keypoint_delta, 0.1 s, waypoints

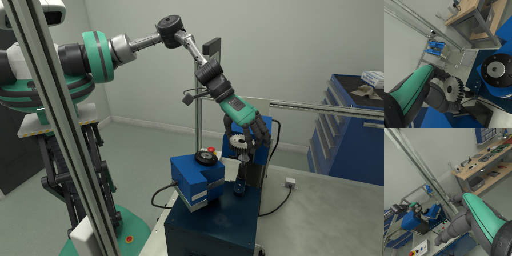R -405 119 385, 75 47 48, 50 7 -86, 96, tips 15 -12 123, 21 106 124, 4 106 125, -13 107 122, -28 104 102. L 142 349 520, 24 97 11, -61 6 79, 69, tips 20 -1 124, 24 -86 129, 2 -82 130, -13 -107 122, -28 -104 102. Camera 1491, -1 50 87, 100 2 0

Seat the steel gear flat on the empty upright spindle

R500499502499501501499500501 L512514508510501487492501510t499470497i499514501m501513498
